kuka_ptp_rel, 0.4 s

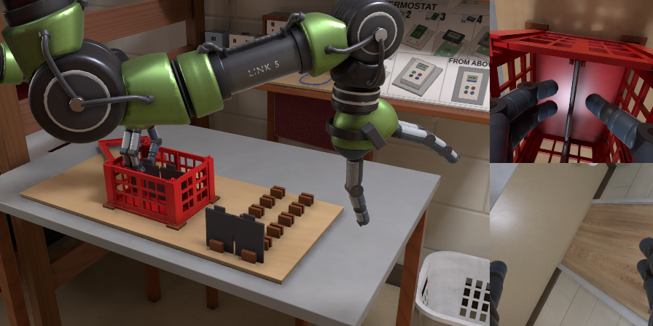R joints 11 10 95 0 -108 0, 592 -319 279, 59 -11 -80, 79 -15 60, 126, tips 0 -75 146, 12 74 147, -12 74 147. L joints 12 -20 98 -18 -47 -144, 349 288 103, -6 -10 -99, 78 62 -11, 27, tips 0 23 145, 12 -21 146, -12 -21 147. Torso joints 829. Base. Camera 122 -867 626, 35 84 -41, 92 -39 -1

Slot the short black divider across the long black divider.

L: PTP_REL {A1 -1.43, A2 -1.63, A3 8.11, A4 -0.47, A5 -7.19, A6 1.62}
L: GRIP(27.5)
